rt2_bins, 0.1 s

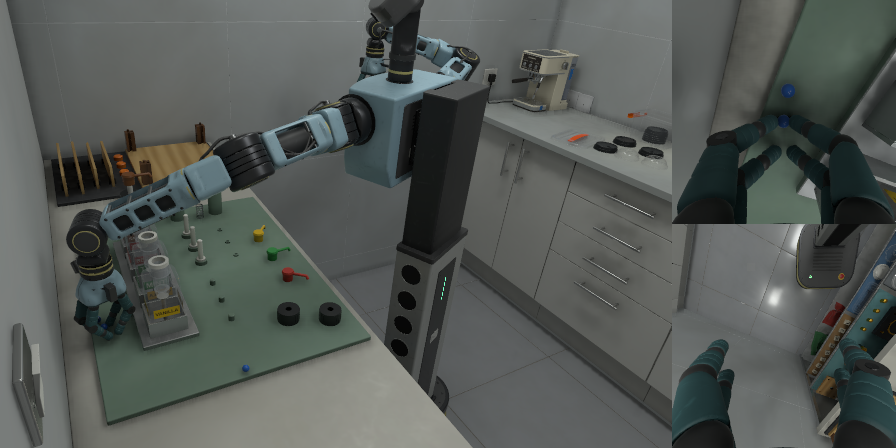R 340 -331 283, 0 0 -100, 0 100 0, 112, tips 19 -66 131, 19 66 131, -19 66 131, -19 -66 131. L 232 746 29, 0 0 -100, -4 -100 0, 10, tips 19 12 131, 19 -14 131, -19 -10 130, -19 11 130. Base. Camera -582 1136 736, 50 -72 -48, -80 -60 6

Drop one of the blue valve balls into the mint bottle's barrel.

0 128 128 128 128 128 128 0 128 128 128 128 128 128 128 128 128 128 128 128 128 127 142 128 128 128 255 128 128 128 128 128 128 128 128 128 128 128 128 128 128 128
